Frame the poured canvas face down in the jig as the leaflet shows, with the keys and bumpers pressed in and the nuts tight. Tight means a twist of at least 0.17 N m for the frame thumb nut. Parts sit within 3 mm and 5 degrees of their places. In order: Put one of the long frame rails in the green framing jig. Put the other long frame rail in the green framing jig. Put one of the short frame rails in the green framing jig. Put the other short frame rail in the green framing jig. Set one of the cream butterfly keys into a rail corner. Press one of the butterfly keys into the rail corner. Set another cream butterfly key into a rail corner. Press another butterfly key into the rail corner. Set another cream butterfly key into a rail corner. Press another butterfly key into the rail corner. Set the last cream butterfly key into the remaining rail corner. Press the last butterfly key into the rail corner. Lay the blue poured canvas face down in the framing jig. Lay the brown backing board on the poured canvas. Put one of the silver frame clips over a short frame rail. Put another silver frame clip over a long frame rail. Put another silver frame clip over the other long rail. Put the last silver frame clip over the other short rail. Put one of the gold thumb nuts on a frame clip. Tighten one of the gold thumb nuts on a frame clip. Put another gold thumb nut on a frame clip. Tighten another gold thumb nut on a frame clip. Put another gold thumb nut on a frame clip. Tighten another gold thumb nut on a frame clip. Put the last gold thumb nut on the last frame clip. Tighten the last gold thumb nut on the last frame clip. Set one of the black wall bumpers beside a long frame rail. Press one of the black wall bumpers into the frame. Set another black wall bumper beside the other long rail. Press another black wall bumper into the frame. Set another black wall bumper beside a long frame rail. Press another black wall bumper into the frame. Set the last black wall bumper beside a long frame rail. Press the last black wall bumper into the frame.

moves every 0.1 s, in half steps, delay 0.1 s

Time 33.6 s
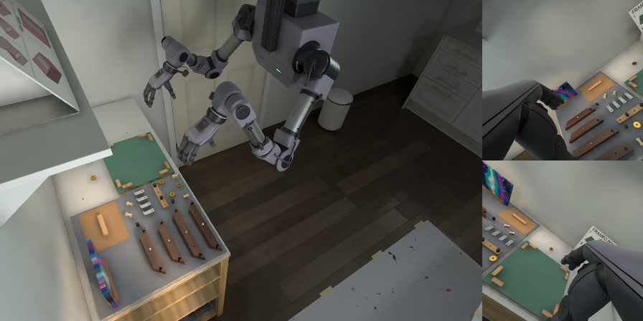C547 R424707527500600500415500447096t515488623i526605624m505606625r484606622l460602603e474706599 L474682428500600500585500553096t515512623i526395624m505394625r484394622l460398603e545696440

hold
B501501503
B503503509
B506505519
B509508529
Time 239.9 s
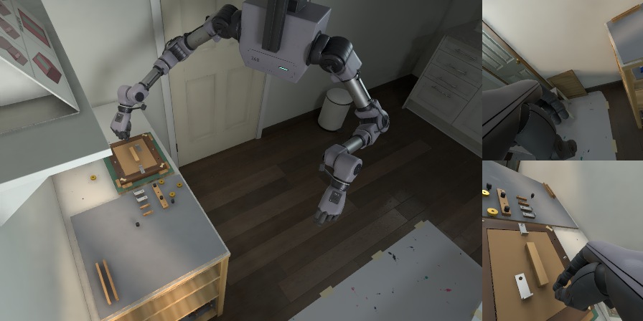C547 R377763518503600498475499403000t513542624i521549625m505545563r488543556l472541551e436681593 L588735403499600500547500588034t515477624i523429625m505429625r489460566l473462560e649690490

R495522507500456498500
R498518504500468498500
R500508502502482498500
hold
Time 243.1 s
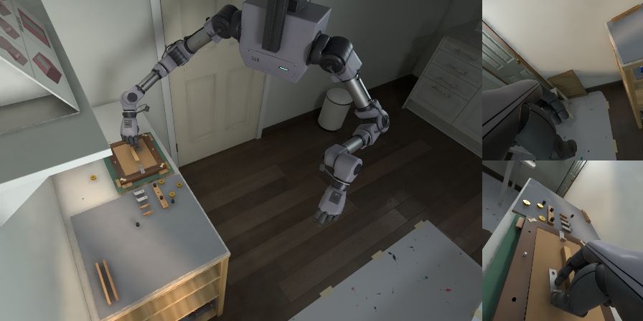C547 R387771518501600494512493401003t515533625i522559625m505543574r489540566l473538559e436684588 L588735403499600500547500588034t515477624i523429625m505429625r489460566l473462560e649690490

Rt500504499i500499500
Rt500507499i500496500
Rt500506500
Rt500499500i500495500
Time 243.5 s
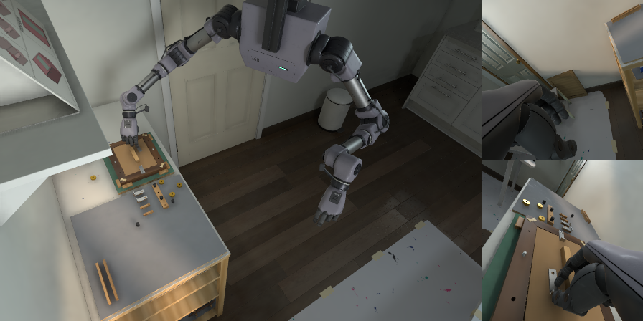C547 R386771518501600493512493401000t515537624i521557626m505543574r489540566l473538559e436684588 L588735403499600500547500588034t515477624i523429625m505429625r489460566l473462560e649690489

Ri499495500
Ri499495500
Rt500505499i500497499
R500496502t501510498i500494497m500500498r500500498l500500499
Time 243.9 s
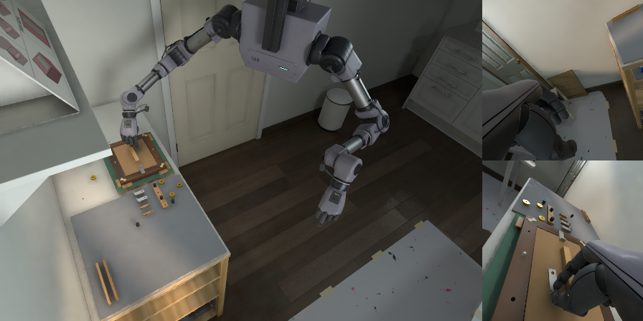C547 R386771518501600493512493401000t515535624i521552626m505543574r489540566l473538559e436684588 L588735403499600500547500588034t515477624i523429625m505429625r489460566l473462560e649690490

R500488500t501514496i499490495m500500497r500500497l500500497
R500472500m500500497r500500497
R500460500t502510497i499489495m500500497r500500497l500500498
R500460500m500500497r500500497l500500498
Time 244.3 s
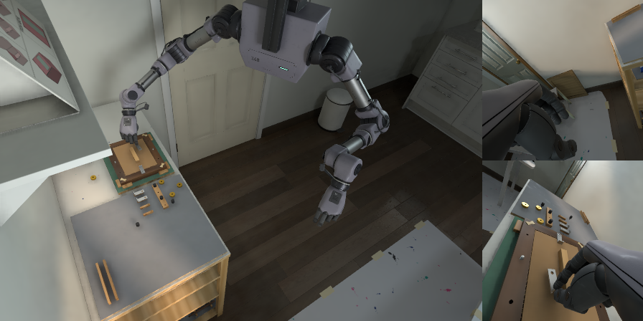C547 R386767518501600494512494401000t514540624i521552625m505543571r489540563l473538557e435682590 L588735402499600500547500588034t515477624i523429625m505429625r489460566l473462560e649690489

R500468498m500500497r500500497l500500498
R500480498i499490496m500500497r500500497l500500498
hold
Rm500500497r500501497l500501498
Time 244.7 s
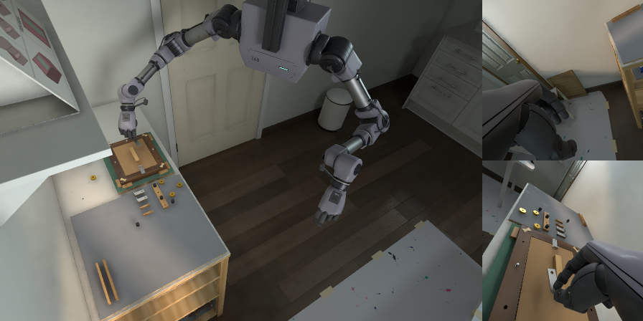C547 R386761518501600494512494401000t514540624i521552625m505544567r489540559l473538554e432675594 L588735403499600500547500588034t515477624i523429625m505429625r489460566l473462560e649690489

hold
R500500498500502500500
R497500494500510500500t503509497m500501498r500501499l500501498
R495500490500520498500
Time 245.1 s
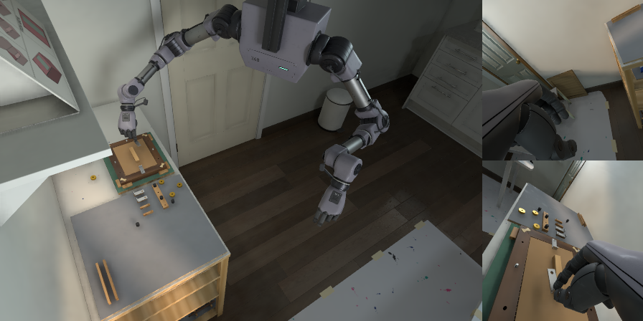C547 R386761518501600494511494401000t514540624i521552625m505544564r488541557l473539553e432675594 L588735403499600500547500588034t515477624i523429625m505429625r489460566l473462560e649690489

R492500485500536498500
R490500479500548500500
R491500473498556500500
R491500471498558500500
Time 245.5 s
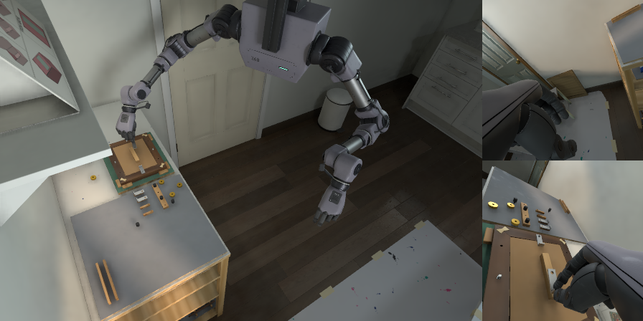C547 R384761514500600494482494402000t514540624i521552625m505545563r488542556l472540551e435678595 L588735403499600500547500588034t515477624i523429625m505429625r489460566l473462560e649690489

R489500471498558500500
R487500469498558502500
R487500469498560502500
R489500471498558502500
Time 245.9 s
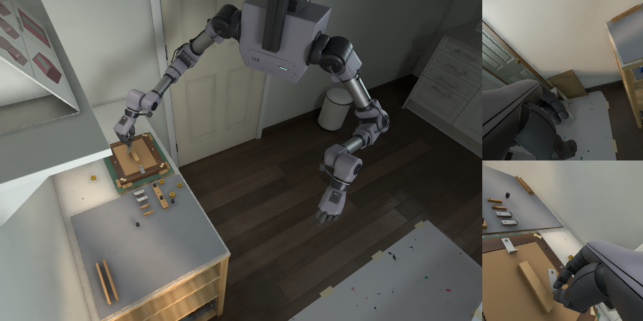C547 R382761508498600493442493419000t514540624i521552625m505545563r488542556l472540551e445689592 L588735403499600500547500588034t515477624i523429625m505429625r489460566l473462560e649690490

R487500471498558502500
R485502469498560502500
R487504469500558502500
R487510471500558502500
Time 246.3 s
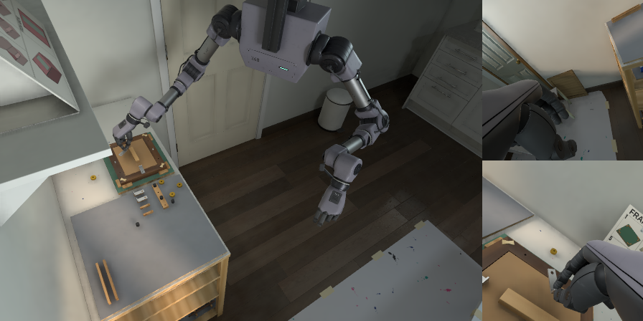C547 R379761502495600493414492450000t514540624i521552625m505545563r488542556l472540551e453700581 L588735403499600500547500588034t515477624i523429625m505429625r489460566l473462560e649690490

R485520471500558502500
R487528473500554502500
R492526479500542502500
R496522484500530502500
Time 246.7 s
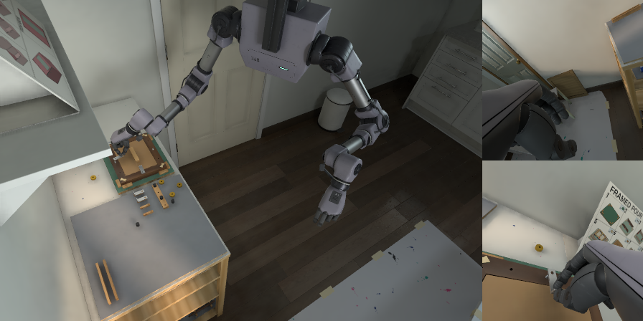C547 R376765496492600495401491488000t514540624i521551625m505545563r488542556l472540551e459707563 L588735403499600500547500588034t515477624i523429625m505429625r489460566l473462560e649690490

R499514492502516502500
hold
hold
hold
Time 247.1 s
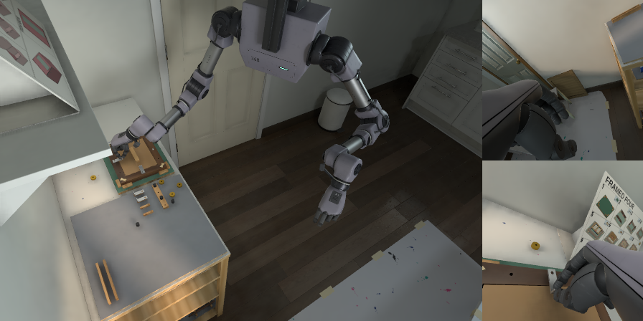C547 R376767494490599496400490498000t514540624i521551625m505545563r488542556l472540551e460708555 L588735403499600500547500588034t515477624i523429625m505429625r489460566l473462560e649690490

R500502502500502502500
R502504502500502504500t504510497r500501499l500501500
R502506502
R502504502
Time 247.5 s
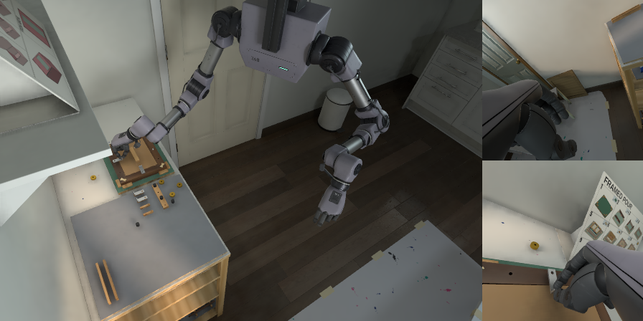C547 R376768495489599497401489499000t514540624i521552625m505545563r488543556l472540551e461708555 L588735403499600500547500588034t515477624i523429625m505429625r489460566l473462560e649690489

R500502502
R502502502
R500502502
R498502500
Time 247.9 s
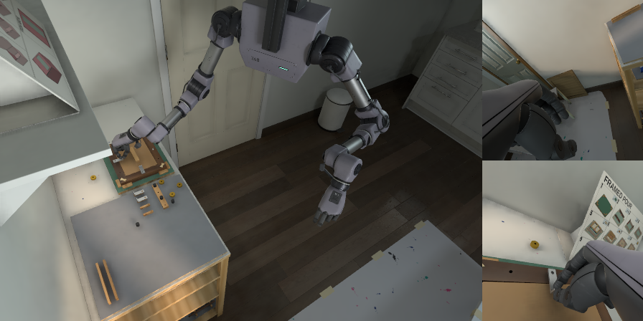C547 R376769495488599497401488499000t515540624i521552625m505545563r488543555l472540551e461708555 L588735403499600500547500588034t515477624i523429625m505429625r489460566l473462560e649690489

hold
R498500498
R498500498
R500500496
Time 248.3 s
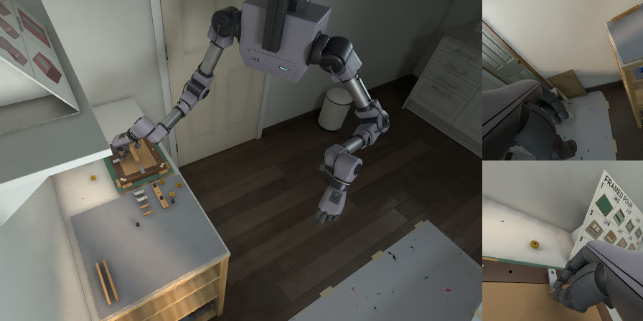C547 R376769495488599497401488499000t515540624i521552625m505545563r488543555l472540551e461708555 L588735403499600500547500588034t515477624i523429625m505429625r489460566l473462560e649690489

R502500498
hold
R502500502
R502500502
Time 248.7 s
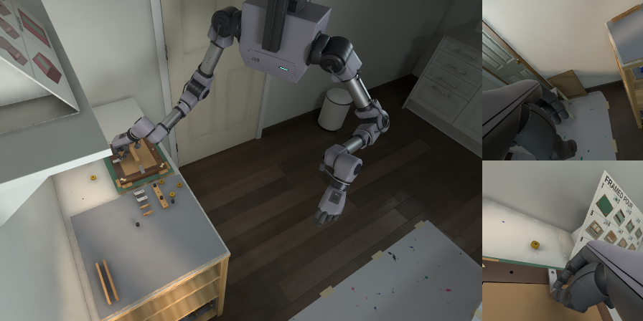C547 R376769495488599497401488499000t515540624i521552625m505545563r488543555l472540551e461708555 L588735403499600500547500588034t515477624i523429625m505429625r489460566l473462560e649690489

R500502502
R498504500
hold
hold
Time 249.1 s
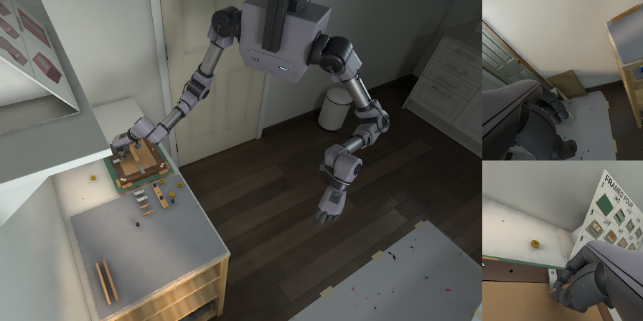C547 R376769495488599497401488499000t515540624i521552625m505545563r488543555l472540551e461708555 L588735403499600500547500588034t515477624i523429625m505429625r489460566l473462560e649690489

hold
R498504500500498500500
R498506502500496498500
R498506502
R498504500502498500500t503508498i499492497
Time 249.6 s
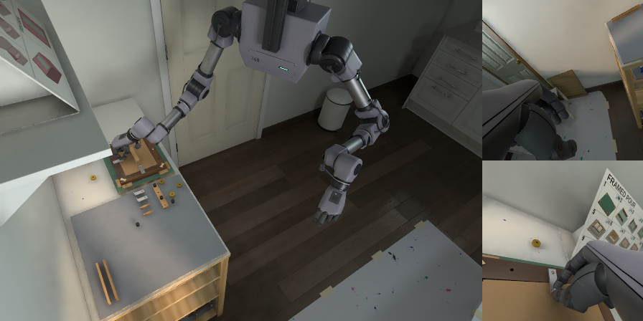C547 R376770495489599496401489497000t515540624i521552625m505545563r488543555l472540551e461708555 L588735403499600500547500588034t515477624i523429625m505429625r489460566l473462560e649690489

Rt501503499i500497499
Rt500499500i500501500
hold
Rt500499500i500501500
hold
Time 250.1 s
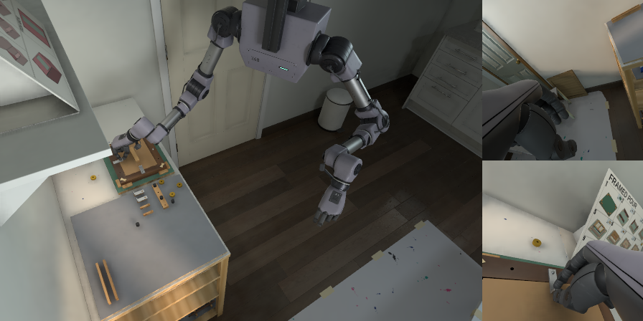C547 R375771495489599497401489497000t514538624i521553626m505545563r488543555l472540551e461708555 L588735403499600500547500588034t515477624i523429625m505429625r489460566l473462560e649690489

Rt500497500i500503500
hold
Ri500503500m500500501r500499501l500500501
Rt501499500i500502500m500499505r500499505l500499504
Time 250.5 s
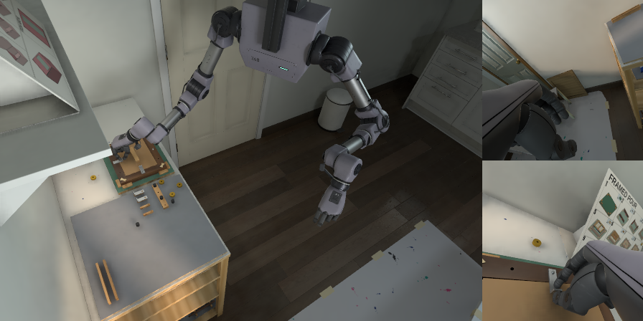C547 R375771495489599497401489497000t514536624i521556625m505545563r488543555l472540551e461708555 L588735403499600500547500588034t515477624i523429625m505429625r489460566l473462560e649690490

Rm500498507r500497506l501497506
R500492500i500501500m500499507r500498507l501498506
R502480500m500500506r500499505
R500464502r500500504l500500502
